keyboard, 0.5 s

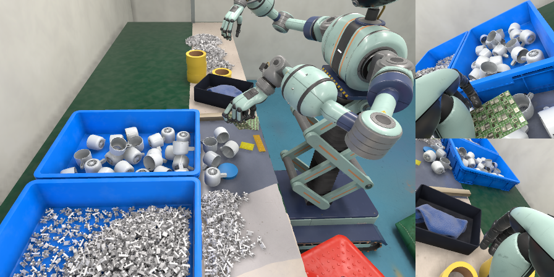R 128 436 1351, 1 100 0, -68 0 -73, 46, tips 15 16 124, 21 77 125, 4 77 126, -12 77 122. L 106 527 749, -10 99 4, 91 7 42, 30, tips 16 -16 108, 16 -76 108, 6 -45 63, -10 -43 56. Camera 671, 0 62 78, 100 -1 0

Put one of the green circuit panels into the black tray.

L> a16 w118 i1 e13 l1 x15
